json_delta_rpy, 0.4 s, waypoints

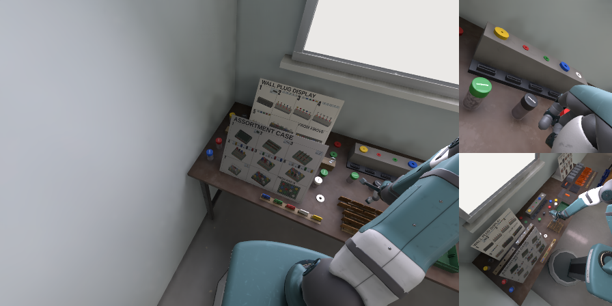R 481 -323 105, 4 4 -100, 72 -69 0, 29, tips 16 16 107, 16 77 107, 6 44 74. Base. Camera 11 188 910, 56 12 -82, 21 -98 0

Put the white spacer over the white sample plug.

{"arm": {"position": {"x": -14.7, "y": 148.2, "z": -35.4}, "rotation": {"roll": 3.8, "pitch": -3.5, "yaw": 6.5}, "grip": 0.31, "thumb": {"thumb_x": 0.1, "thumb_y": -0.3, "thumb_z": 0.0}, "index": {"index_x": -0.1, "index_y": -0.1, "index_z": 0.0}, "middle": {"middle_x": 0.0, "middle_y": 0.0, "middle_z": -0.3}}}
